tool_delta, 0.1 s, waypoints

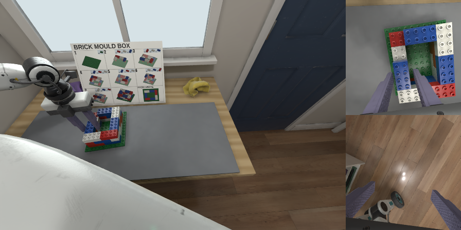R 539 409 -77, 0 100 0, 39 0 -92, 128. L -341 457 306, 0 100 0, 98 0 18, 46. Base. Head 22 51. Camera 530, 0 78 63, 100 0 0

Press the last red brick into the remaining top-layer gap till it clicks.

R500500500500500501500 L488468471500499485500 B500500500 E495499
